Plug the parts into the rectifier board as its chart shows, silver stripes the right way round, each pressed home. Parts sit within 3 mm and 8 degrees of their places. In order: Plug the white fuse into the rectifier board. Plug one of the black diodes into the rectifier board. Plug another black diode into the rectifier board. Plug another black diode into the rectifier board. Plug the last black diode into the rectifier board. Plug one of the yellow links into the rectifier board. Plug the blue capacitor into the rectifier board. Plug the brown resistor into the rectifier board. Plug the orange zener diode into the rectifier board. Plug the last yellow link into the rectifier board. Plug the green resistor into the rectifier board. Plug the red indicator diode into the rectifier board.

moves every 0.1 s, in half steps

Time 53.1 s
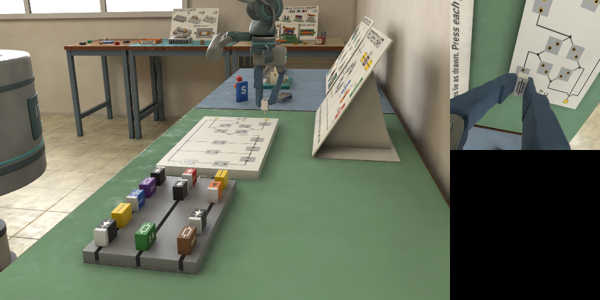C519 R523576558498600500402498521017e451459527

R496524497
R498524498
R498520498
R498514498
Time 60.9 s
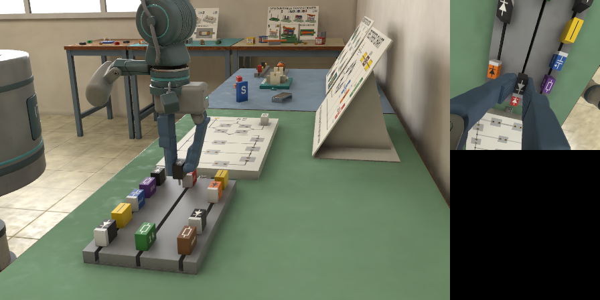C519 R477576441500600500402500520017e437427457

R509456538500506500500
R519466564500520500500
R526478588500538500500
R532490602500554500500
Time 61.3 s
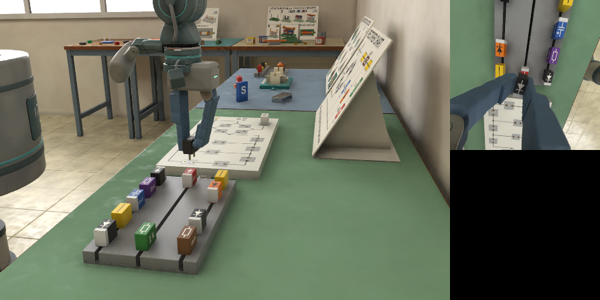C519 R482570456500600499409500541017e436422467

R534494602502564498500
R530498601502568498500
R529500599502570498500
R529500599502572498500
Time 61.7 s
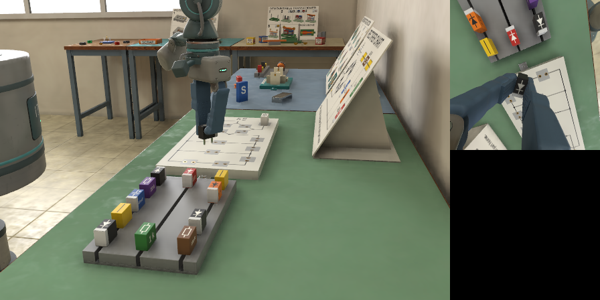C519 R488570475499600499436500577017e440423481

R530498601502572498500
R529498599502570498500
R529498597502570498500
R529498597502570498500
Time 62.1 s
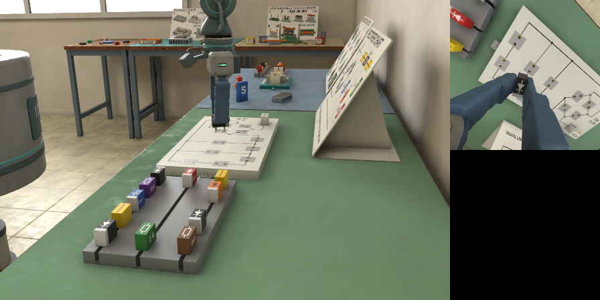C519 R495570497499600500485500599017e442426494

R529498597502570498500
R529498597502570498500
R529500599502570498500
R531500599501570496500
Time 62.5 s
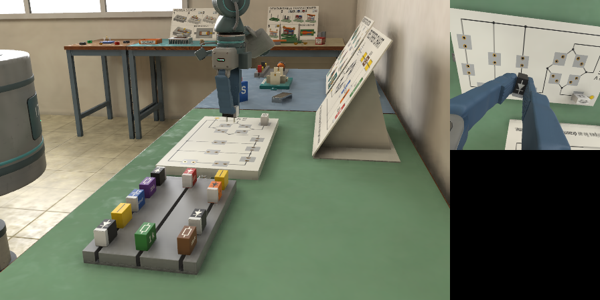C519 R503570521500600500545500589017e444431506

R529502599500570498500
R528500603502566498500
R529500607503558496500
R527504598501540496500
